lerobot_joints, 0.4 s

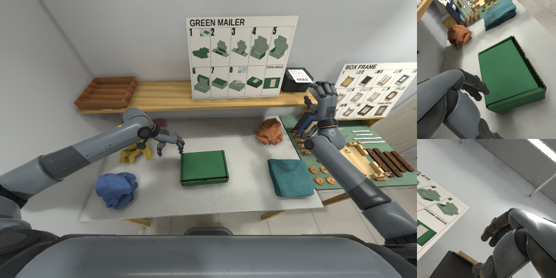R joints -1 54 -11 95 57 39 -6, 638 -434 361, 99 11 -8, 8 3 100, 40, tips 17 19 124, 26 74 125, 6 75 125, -15 75 121. L joints 26 65 -42 121 76 -64 -19, 467 177 161, -11 15 -98, -34 92 17, 75, tips 17 -1 124, 28 -92 125, 6 -92 124, -17 -92 121. Torso joints 768. Base. Head 0 53. Camera 124 0 714, 60 0 -80, 0 -100 0
{"right_j1.pos": -1.0, "right_j2.pos": 53.7, "right_j3.pos": -10.9, "right_j4.pos": 95.4, "right_j5.pos": 56.9, "right_j6.pos": 38.9, "right_j7.pos": -6.3, "right_grip.pos": 41, "right_thumb_x.pos": 17.0, "right_thumb_y.pos": 18.6, "right_thumb_z.pos": 123.7, "right_index_x.pos": 26.0, "right_index_y.pos": 74.3, "right_index_z.pos": 125.0, "right_middle_x.pos": 5.6, "right_middle_y.pos": 75.2, "right_middle_z.pos": 124.5, "right_ring_x.pos": -15.1, "right_ring_y.pos": 75.0, "right_ring_z.pos": 121.3, "left_j1.pos": 26.1, "left_j2.pos": 65.0, "left_j3.pos": -41.8, "left_j4.pos": 120.7, "left_j5.pos": 75.9, "left_j6.pos": -63.7, "left_j7.pos": -19.3, "left_grip.pos": 78, "left_thumb_x.pos": 16.5, "left_thumb_y.pos": -0.8, "left_thumb_z.pos": 123.8, "left_index_x.pos": 27.7, "left_index_y.pos": -92.0, "left_index_z.pos": 124.6, "left_middle_x.pos": 5.6, "left_middle_y.pos": -92.1, "left_middle_z.pos": 124.4, "left_ring_x.pos": -16.6, "left_ring_y.pos": -92.2, "left_ring_z.pos": 121.2, "t1.pos": 768.0, "forward.pos": 0.0, "left.pos": 0.0, "turn_left.pos": 0.0, "pan.pos": 0.0, "tilt.pos": 53.0}

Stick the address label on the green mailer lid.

{"right_j1.pos": 4.7, "right_j2.pos": 45.7, "right_j3.pos": -10.1, "right_j4.pos": 90.8, "right_j5.pos": 57.4, "right_j6.pos": 40.0, "right_j7.pos": -14.6, "right_grip.pos": 41, "right_thumb_x.pos": 17.1, "right_thumb_y.pos": 18.4, "right_thumb_z.pos": 123.7, "right_index_x.pos": 26.3, "right_index_y.pos": 74.7, "right_index_z.pos": 125.1, "right_middle_x.pos": 5.6, "right_middle_y.pos": 75.1, "right_middle_z.pos": 124.6, "right_ring_x.pos": -15.3, "right_ring_y.pos": 75.2, "right_ring_z.pos": 121.3, "left_j1.pos": 26.1, "left_j2.pos": 65.1, "left_j3.pos": -41.8, "left_j4.pos": 120.9, "left_j5.pos": 75.8, "left_j6.pos": -63.7, "left_j7.pos": -19.1, "left_grip.pos": 78, "left_thumb_x.pos": 16.7, "left_thumb_y.pos": -0.9, "left_thumb_z.pos": 123.8, "left_index_x.pos": 27.4, "left_index_y.pos": -92.3, "left_index_z.pos": 124.6, "left_middle_x.pos": 5.6, "left_middle_y.pos": -91.5, "left_middle_z.pos": 124.4, "left_ring_x.pos": -16.4, "left_ring_y.pos": -91.5, "left_ring_z.pos": 121.0, "t1.pos": 768.1, "forward.pos": 0.1, "left.pos": 0.0, "turn_left.pos": 0.0, "pan.pos": 0.0, "tilt.pos": 53.0}
